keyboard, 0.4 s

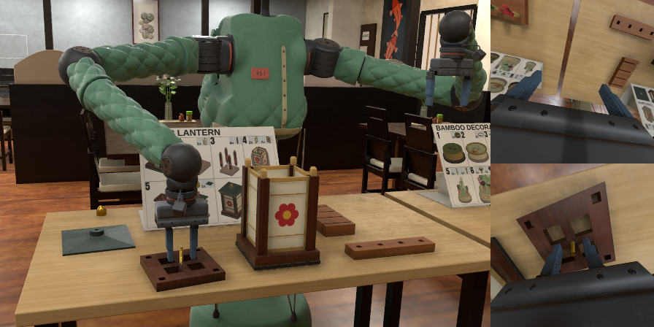R -131 430 1019, 0 100 0, -95 0 -30, 40. L 584 106 1407, 0 100 0, -96 0 -30, 110. Base. Camera 473, 1 21 98, 100 -3 0

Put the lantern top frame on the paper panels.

R> a1 f3 w1
